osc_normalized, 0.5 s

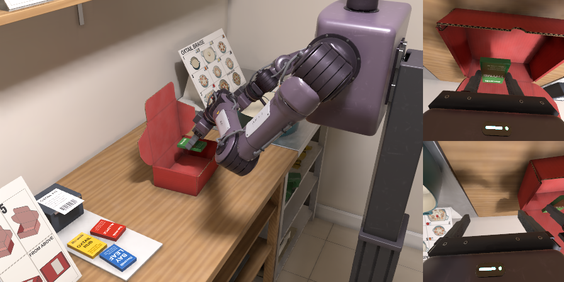R 515 -268 146, 67 5 -74, -8 100 0, 110. L 551 -66 113, 54 6 -84, -11 99 0, 54. Base. Camera -135 1123 885, 40 -78 -49, -88 -47 2

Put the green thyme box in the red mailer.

[-0.001, 0.003, 0.001, 0.000, 0.000, 0.000, -1.00, 0.010, -0.066, -0.029, 0.000, 0.000, 0.000, 0.20, 0.000, 0.000, 0.000]
